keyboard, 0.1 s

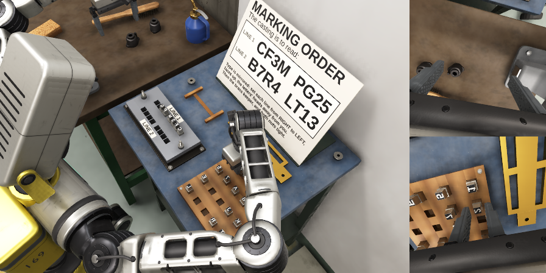R 88 874 450, 0 100 0, 83 0 56, 25. L -283 748 890, 0 100 0, -83 0 -56, 110. Base. Camera 912, -2 85 53, 100 2 0

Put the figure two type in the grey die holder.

R> f3
